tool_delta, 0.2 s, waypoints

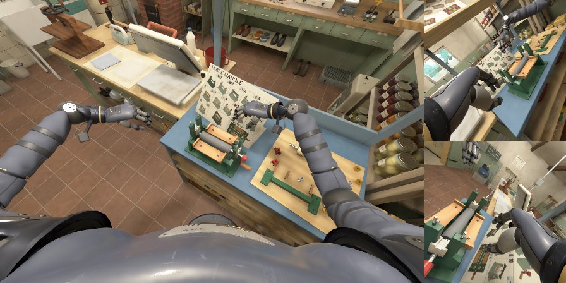R 133 530 425, -30 94 14, -80 -33 50, 55, tips 15 12 127, 23 85 129, 6 79 128, -12 39 85, -20 36 70. L -275 497 379, 41 90 15, -84 43 -32, 20, tips 15 -30 125, 24 -64 126, 7 -64 126, -10 -40 66, -22 -39 59. Base. Camera 747, 0 85 52, 100 0 0

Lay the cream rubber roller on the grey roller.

R500500500500500500541t500476496i498520496m498525498r501562538l493556537 L500500500500500500501t500501500i500500500m500500500r500500499l500500500 B500500500
